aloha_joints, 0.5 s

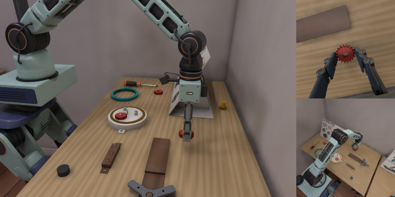R joints 4 50 -8 81 8 49 -14, 611 -91 76, 1 0 -100, -1 100 0, 48. Torso joints 354. Base. Camera 600 -701 466, -17 89 -42, 98 19 -1
[0.071, 0.869, -0.132, 1.412, 0.134, 0.857, -0.250, 0.35, 0.354, 0.000, 0.000, 0.000]

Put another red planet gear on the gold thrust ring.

[-0.056, 0.650, -0.131, 1.821, 0.127, 0.681, -0.159, 0.31, 0.354, 0.000, 0.000, 0.000]
